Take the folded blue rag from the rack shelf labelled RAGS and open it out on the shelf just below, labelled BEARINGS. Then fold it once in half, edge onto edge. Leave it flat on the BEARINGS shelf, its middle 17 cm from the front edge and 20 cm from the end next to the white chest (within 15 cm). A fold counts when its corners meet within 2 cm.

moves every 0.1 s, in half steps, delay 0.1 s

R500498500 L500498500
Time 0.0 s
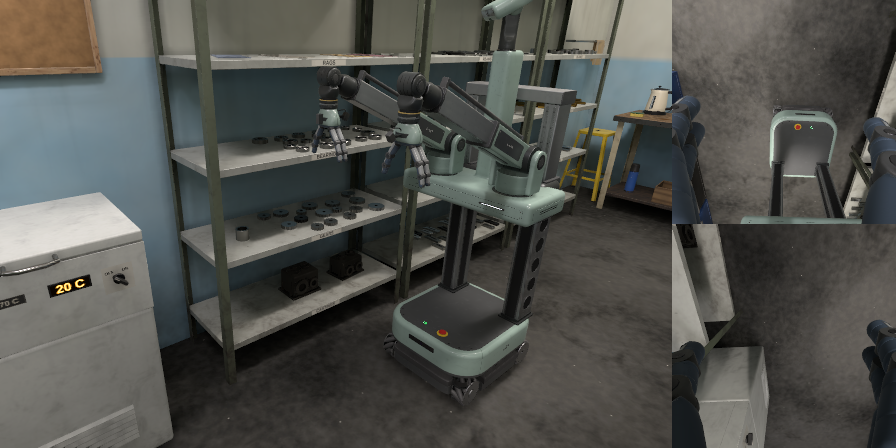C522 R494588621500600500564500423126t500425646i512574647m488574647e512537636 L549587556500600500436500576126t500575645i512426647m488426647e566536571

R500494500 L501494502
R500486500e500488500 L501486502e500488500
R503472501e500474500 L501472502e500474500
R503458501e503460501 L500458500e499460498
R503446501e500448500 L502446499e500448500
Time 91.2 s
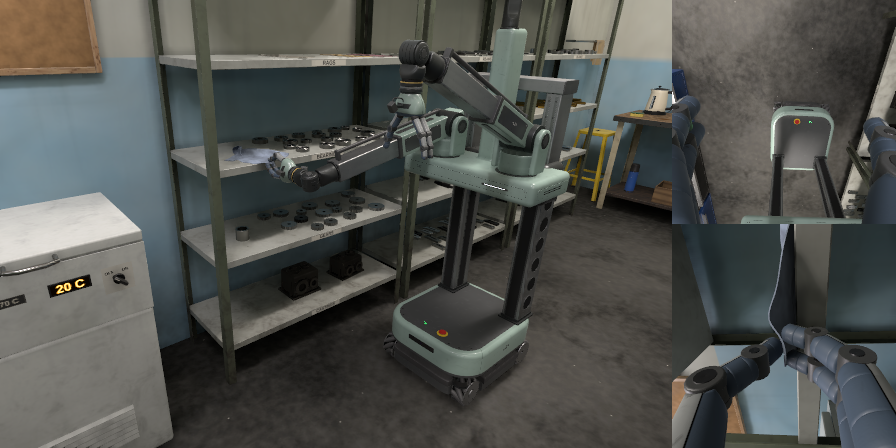C522 R439611673434493575496600505000t500491646i512506647m488508647e499610641 L549568556500600500436500576126t500575645i512426647m488426647e566517571

Rt500502499m500493499
Rt500503499i500495498m500495499
Rt500509496i500490496m500493497
Rt500515493i500487494m500491495
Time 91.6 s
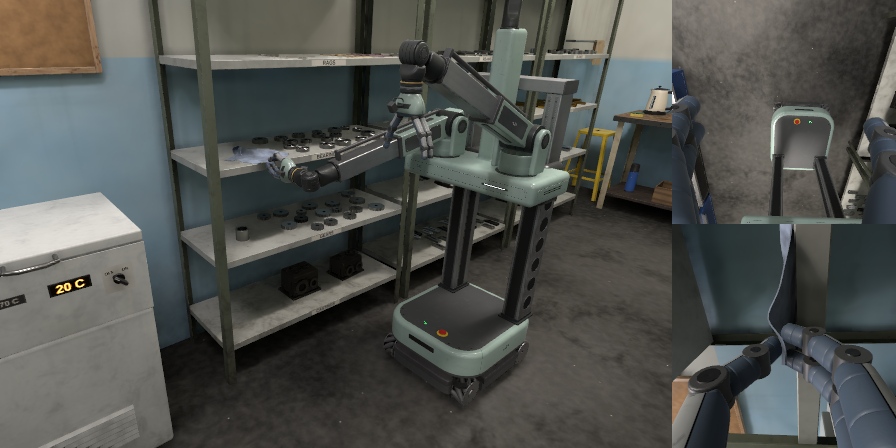C522 R439611673434493575496600505000t500490647i512506649m488506648e499610641 L549568556500600500436500576126t500575645i512426647m488426647e566517571

Rt500518492i500484493m500488494
Ri500485493
hold
R502494499
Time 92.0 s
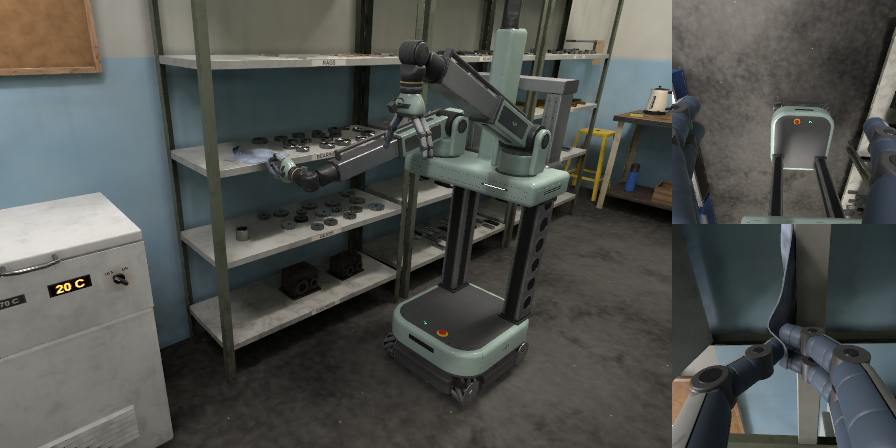C522 R439611673434493575496600505000t500494646i512505648m488505647e499610641 L549568556500600500436500576126t500575645i512426647m488426647e566517571

R499476503
R497452505
R496438506491496497500
R495434504479492494500
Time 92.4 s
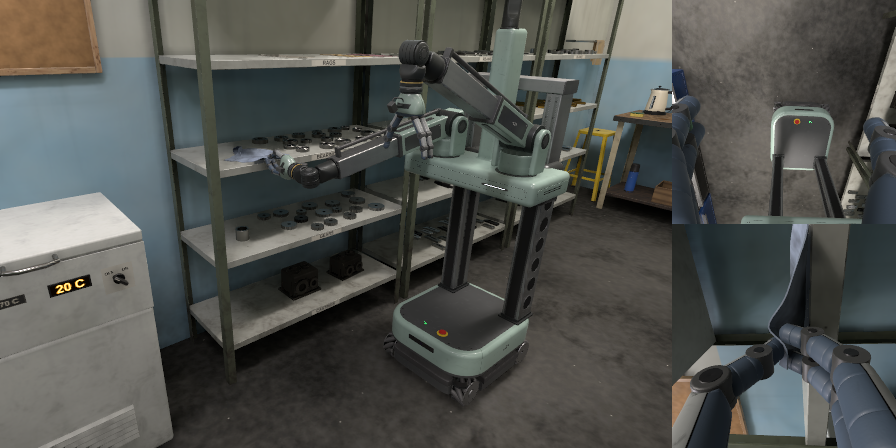C522 R439606673434493575496600505000t500494646i512505648m488505647e499607641 L549568556500600500436500577126t500575645i512426647m488426647e566517571

R496436501467488490500
R496438499460486488500
R496440499458486486500
R496442499458486486500
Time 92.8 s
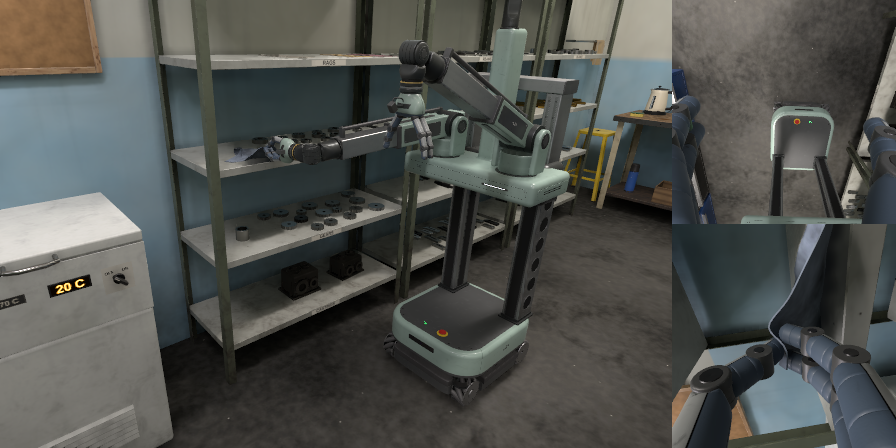C522 R438596673429512570502599485000t500494646i512504648m488505647e501589644 L549568556500600500436500576126t500575645i512426647m488426647e566517571

R496442499458486488500
R496442499458486488500
R496440499458484486500
R495442497460484488500
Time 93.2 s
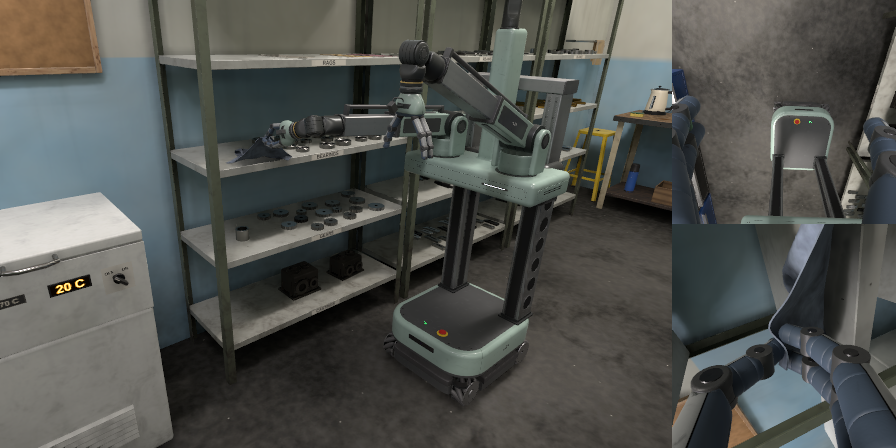C522 R437587673426534558512591461000t500494646i512504648m488505647e503570650 L549568556500600500436500576126t500575645i512426647m488426647e566517571

R497458499472490490500
hold
R500494500
hold
